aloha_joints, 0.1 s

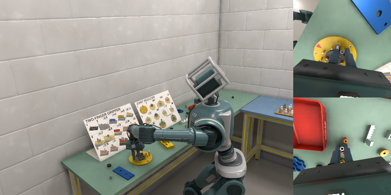R joints 95 103 -110 39 -79 80 36, 106 -812 23, -1 0 -100, -98 19 1, 13. L joints 101 23 -115 89 101 -70 -29, 489 96 33, 0 0 -100, 100 -1 0, 19. Torso joints 317. Base. Camera 63 1309 861, 25 -92 -31, -97 -24 -6
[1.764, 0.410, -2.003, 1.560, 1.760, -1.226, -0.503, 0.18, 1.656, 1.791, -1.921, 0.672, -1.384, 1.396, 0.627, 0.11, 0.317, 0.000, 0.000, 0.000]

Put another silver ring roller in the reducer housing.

[1.764, 0.410, -2.003, 1.560, 1.761, -1.226, -0.503, 0.25, 1.656, 1.791, -1.921, 0.672, -1.384, 1.396, 0.627, 0.00, 0.317, 0.000, 0.000, 0.000]
